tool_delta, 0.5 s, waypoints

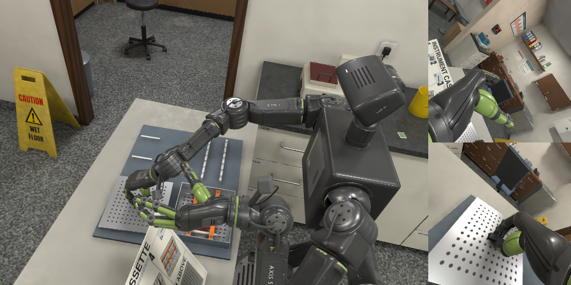R -174 914 657, -5 100 0, -99 -5 14, 11, tips 14 34 125, 25 59 126, 6 60 125, -10 40 60, -21 40 54. L -54 506 405, -74 -3 68, 68 -10 73, 96, tips 15 12 123, 21 -106 124, 4 -106 125, -13 -107 122, -28 -104 102. Base. Camera 1839, 6 69 72, 100 -9 0

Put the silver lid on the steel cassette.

R499479439500500500489t503519493i498489496m500492497r500501498l500501497 L500501500500500500500 B500500500
